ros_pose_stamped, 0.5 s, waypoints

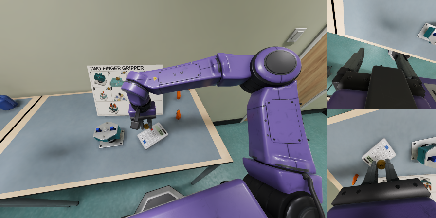R 406 -17 946, -1 -1 -100, 15 99 -1, 25. L 399 481 1074, 0 0 -100, 0 -100 0, 94. Base. Head -15 48. Camera 126 -20 1354, 65 -17 -74, -26 -97 0
right_pose: {position: {x: 0.4065, y: -0.0166, z: 0.9458}, orientation: {x: -0.074, y: -0.997, z: 0.005, w: 0.003}}
right_gripper: {position: 0.0246}
left_pose: {position: {x: 0.3986, y: 0.4808, z: 1.0745}, orientation: {x: -1.000, y: 0.000, z: 0.000, w: 0.000}}
left_gripper: {position: 0.0940}
base: {forward: 0.0000, left: 0.0000, turn_left: 0.000}
head: {pan: -0.262, tilt: 0.838}

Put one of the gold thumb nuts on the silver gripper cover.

right_pose: {position: {x: 0.4246, y: 0.1515, z: 0.9576}, orientation: {x: 0.126, y: -0.992, z: 0.001, w: -0.001}}
right_gripper: {position: 0.0001}
left_pose: {position: {x: 0.3985, y: 0.4809, z: 1.0744}, orientation: {x: -1.000, y: 0.000, z: 0.000, w: 0.000}}
